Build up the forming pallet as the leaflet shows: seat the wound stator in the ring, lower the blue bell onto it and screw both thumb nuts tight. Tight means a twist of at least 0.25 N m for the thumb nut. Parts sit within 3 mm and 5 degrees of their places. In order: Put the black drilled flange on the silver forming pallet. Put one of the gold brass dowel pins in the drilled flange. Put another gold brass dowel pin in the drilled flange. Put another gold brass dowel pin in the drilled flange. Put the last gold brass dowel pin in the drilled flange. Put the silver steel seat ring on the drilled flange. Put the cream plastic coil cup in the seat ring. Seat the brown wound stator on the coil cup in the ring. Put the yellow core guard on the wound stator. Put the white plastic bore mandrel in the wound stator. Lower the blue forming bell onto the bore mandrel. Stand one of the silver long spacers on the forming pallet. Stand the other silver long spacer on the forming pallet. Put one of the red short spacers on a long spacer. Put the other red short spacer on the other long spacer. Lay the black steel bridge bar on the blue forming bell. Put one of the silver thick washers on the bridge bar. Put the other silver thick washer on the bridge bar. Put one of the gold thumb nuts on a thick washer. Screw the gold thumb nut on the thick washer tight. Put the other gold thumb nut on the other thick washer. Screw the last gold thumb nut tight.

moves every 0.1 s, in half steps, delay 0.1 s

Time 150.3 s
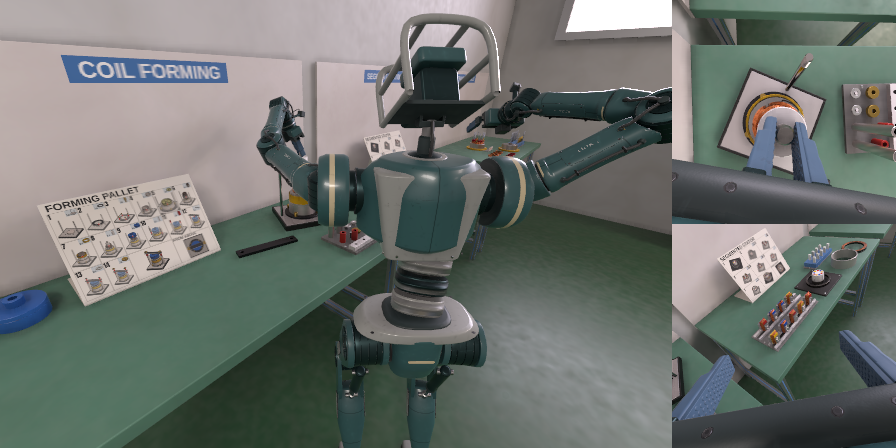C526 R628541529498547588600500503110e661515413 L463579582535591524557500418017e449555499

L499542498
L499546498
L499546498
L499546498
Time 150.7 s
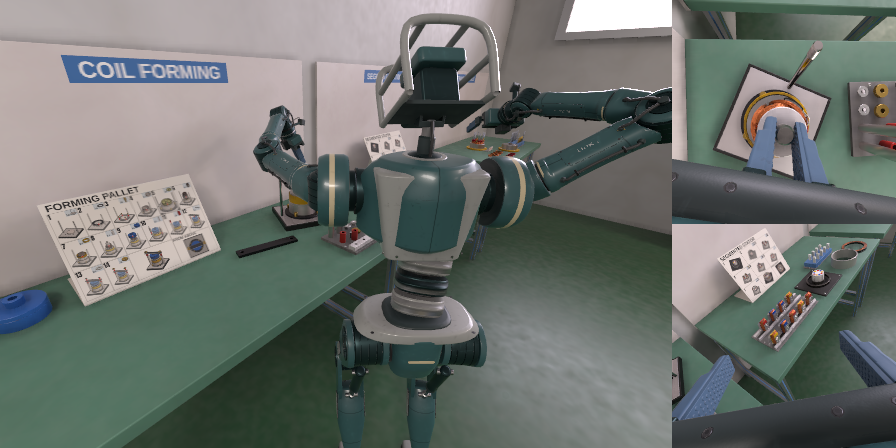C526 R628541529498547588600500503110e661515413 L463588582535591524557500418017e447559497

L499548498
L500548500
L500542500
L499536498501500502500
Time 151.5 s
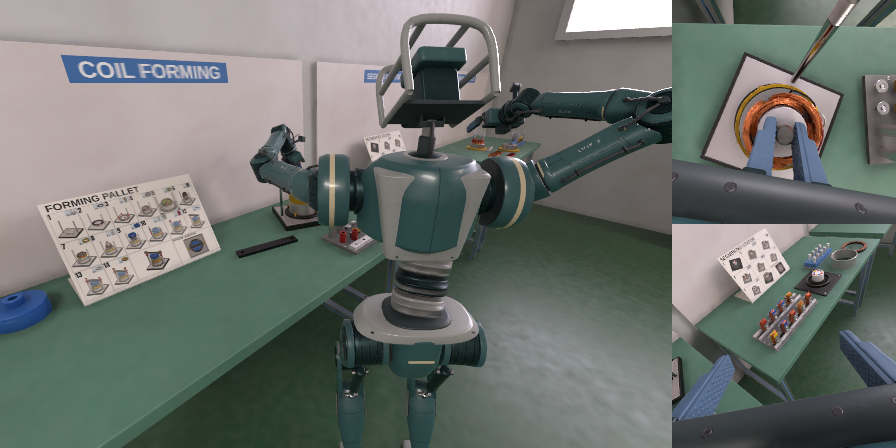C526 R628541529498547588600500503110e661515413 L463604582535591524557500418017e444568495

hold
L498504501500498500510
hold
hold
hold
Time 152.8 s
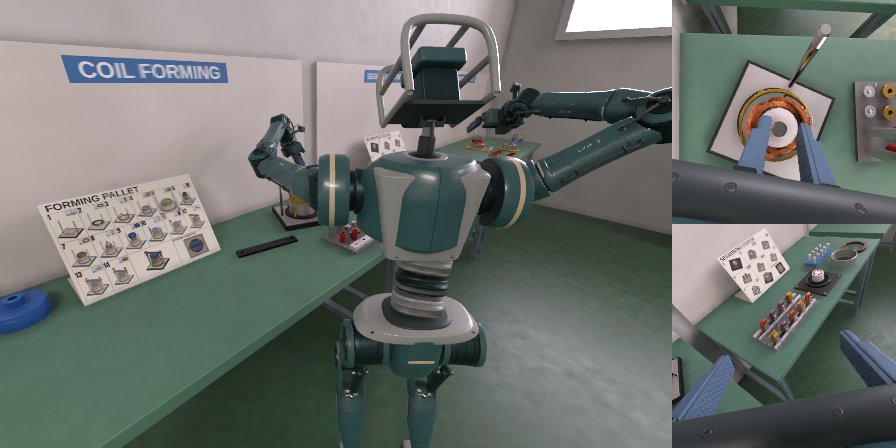C526 R628541529498547588600500503110e661515413 L464592581535590527560501420027e442564494

L506438442515472486500
L505450451513476487500
L505460458510478490500
L504464459510480490500
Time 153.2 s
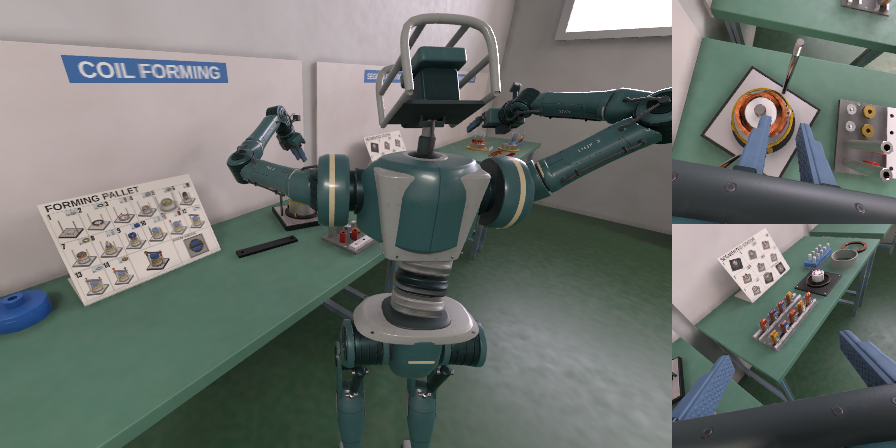C526 R628541529498547588600500503110e661515413 L465580570536584542573503432027e430564480

L504454449513476490500
L504440434519468488500
L507428421523460487500
L508422413526458488500
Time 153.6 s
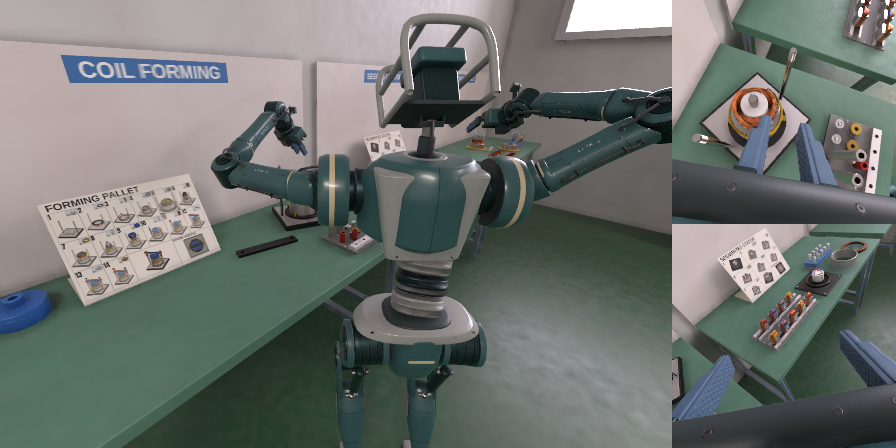C526 R628541530498547588600500503110e661515413 L466570559532576557585503448027e422564467

L509420410526456488500
L507420411527456489500
L506424417525460490500
L504432424522464493500
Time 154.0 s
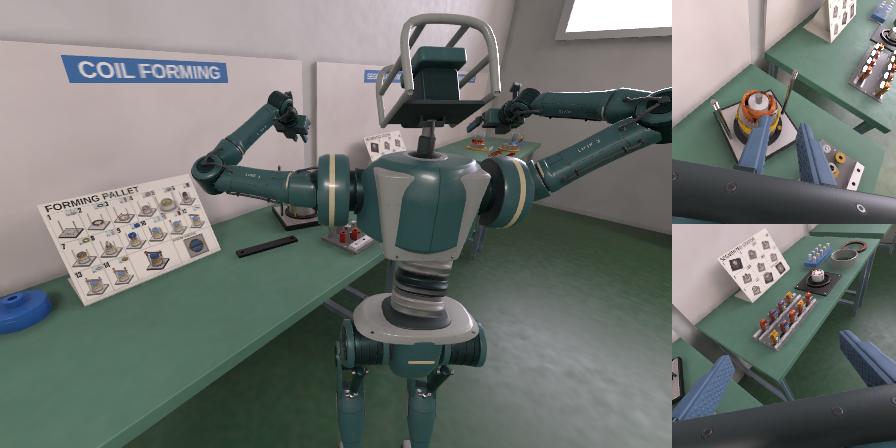C526 R628541529498547588600500503110e661515413 L467553540516560578598503478027e417562450

L504446439516470495500
L503462458512478496500
L503478478506488498500
hold
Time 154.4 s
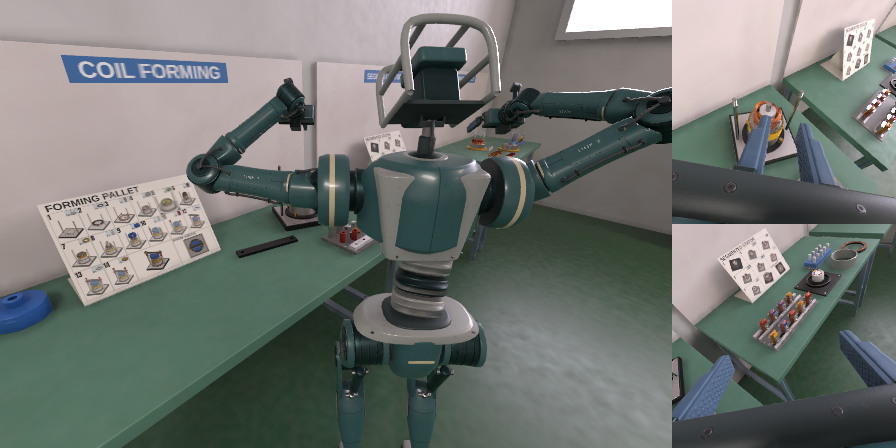C526 R628541529498547588600500503110e661515413 L468542527500548588600500500027e417560447

L499498498
L500500500500500500500
L500500500
hold
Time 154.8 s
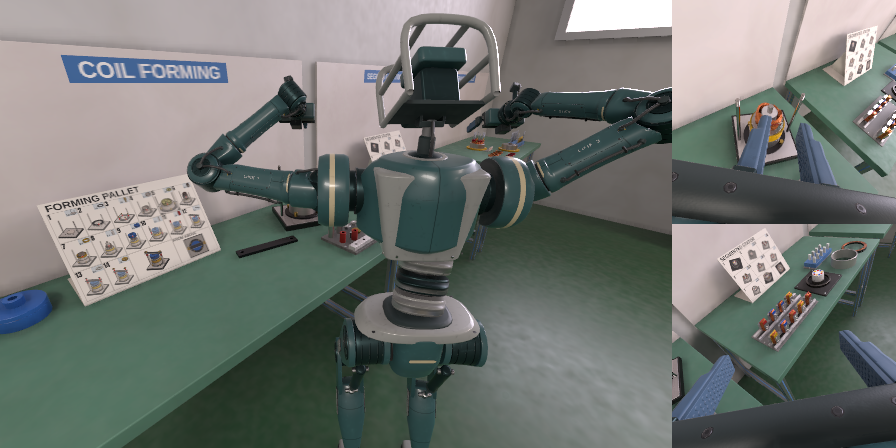C526 R628541529498547588600500503110e661515413 L468540526498547588600500502027e417560448

B499501500
B494506500
B486512500
B479519500
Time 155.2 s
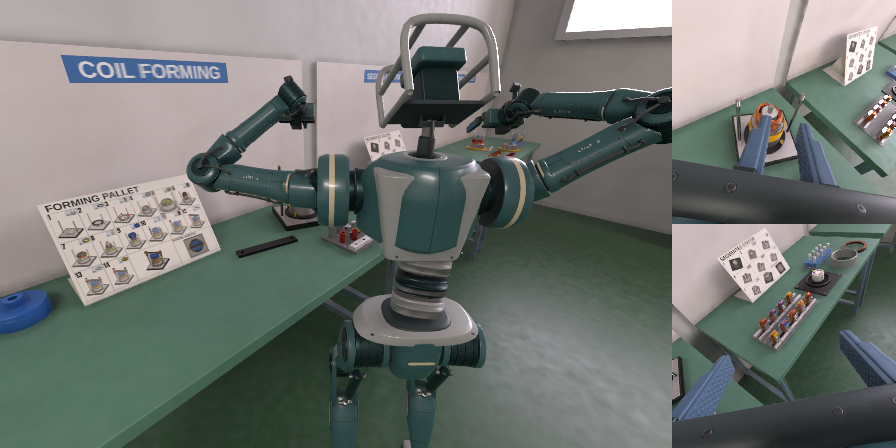C526 R628541529498547588600500503110e660515412 L468541525498547588600500502027e416560447

B473524500
B468529500
B464533500
B461535500
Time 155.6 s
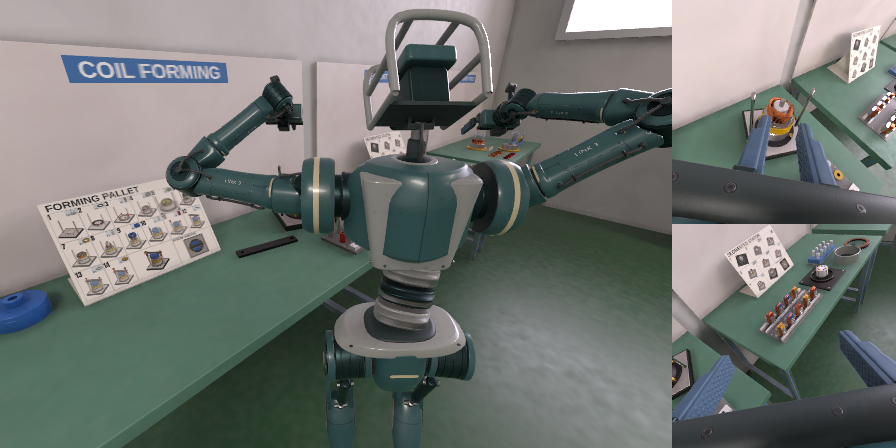C526 R618541518498547588600500503110e651515401 L458541514498547588600500502027e407560436

B460536500
B460535499
B462534499
B466531500
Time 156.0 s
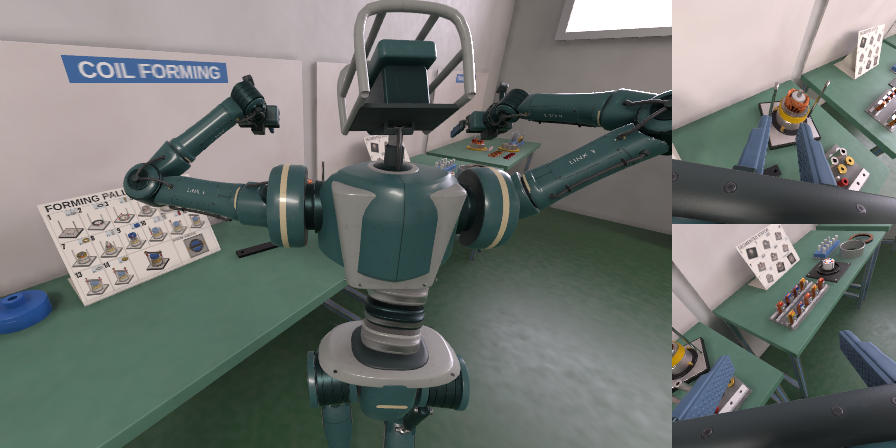C526 R604541500498547588600500503110e636515384 L443541497498547588600500502027e392560419

B470527500
B475522500
B482516500
B489510500
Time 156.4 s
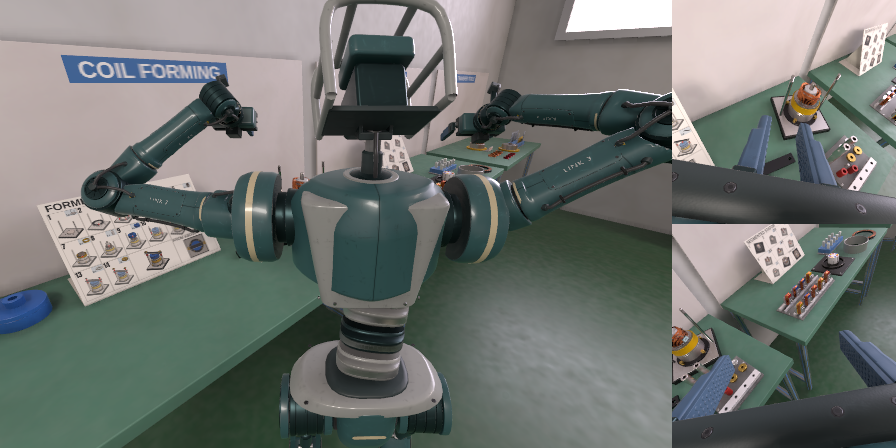C526 R592541487498547588600500502110e625515370 L432541483498547588600500502027e381560405

hold
hold
L500500500500500500530 B500500500
L487506493499496498500
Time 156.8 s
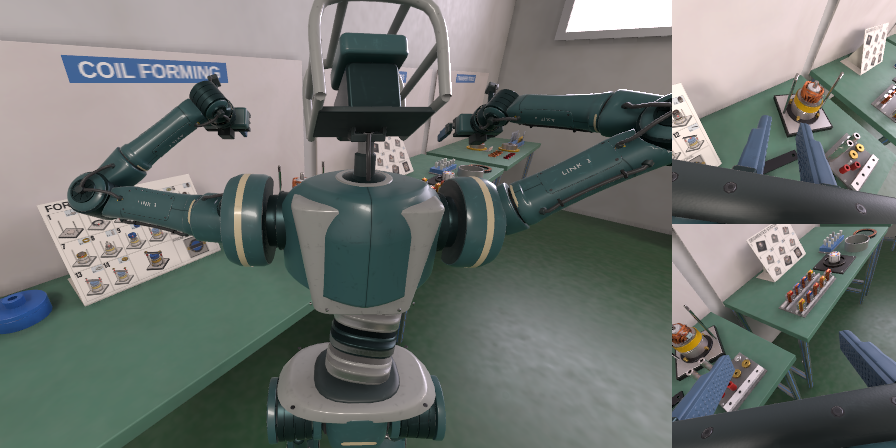C526 R590541484498547588600500502110e622515367 L430541481498547588600500502027e378560403

L467514483498492497500
L445526474495488496500
L425536465492484496500
L408544453491480495500
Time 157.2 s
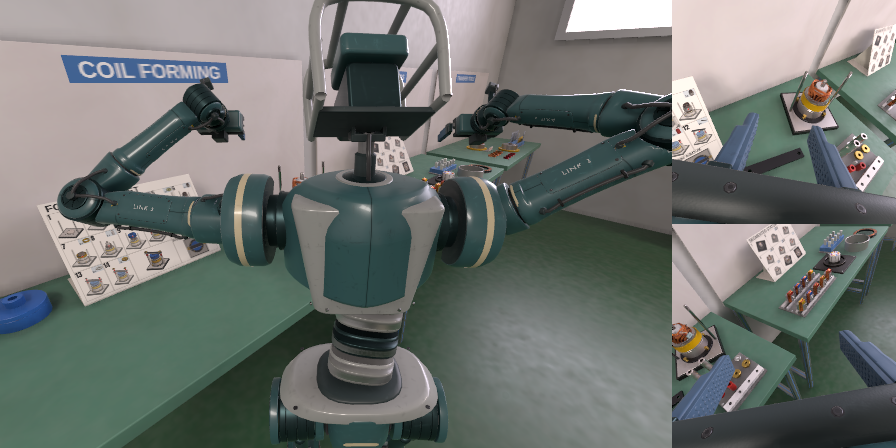C526 R590541484498547588600500502110e622515367 L423544477494549587600498507057e377561394

L397550448489476493500
L393552446489474493500e522520384
L391552448489474493500e533522399
L390550446489474493500e534518410
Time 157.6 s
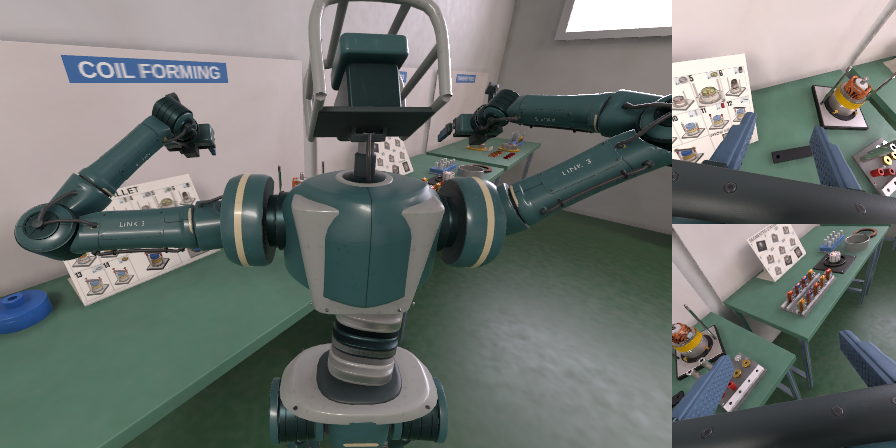C526 R590541484498547588600500502110e622516367 L402554467483555581597494524057e380565369

L392550445488472491500e534512426
L393552444487472493500e531514438
L392552445488472494500
L392552445489474493500
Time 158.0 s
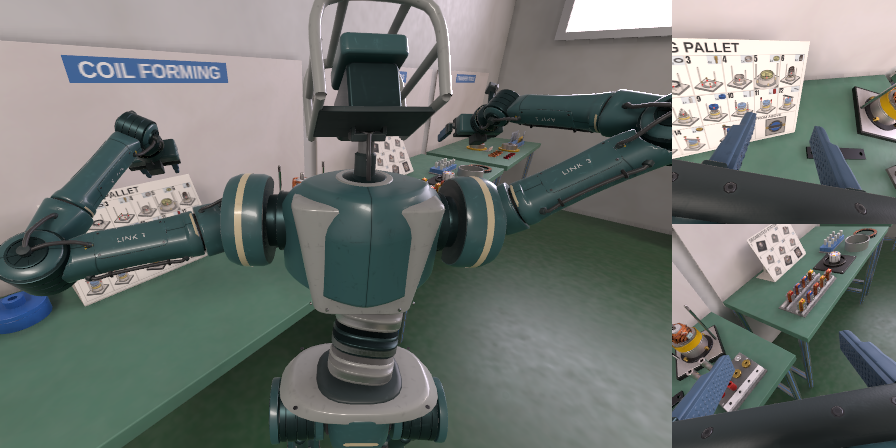C526 R590541484498547588600500502110e622515367 L379565455472563572590492543057e387569352

L393552444488474491500
L394552445488472491500e516498478
L394552445487472493500e509498488
L394550445488472494500e504500495
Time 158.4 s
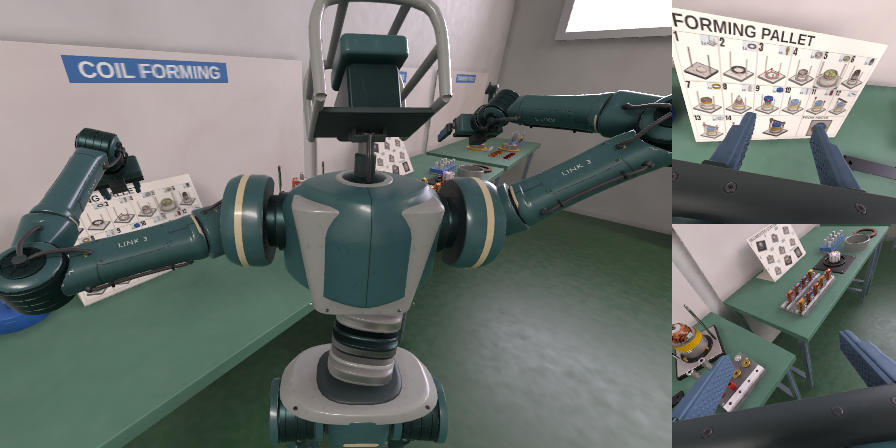C526 R590541484498547588600500502110e622516367 L356576444463571560579491560057e392569345

L395550442489472493500
L395550442489472493500
L396550444488474494500
L397552445488474494500e486494521
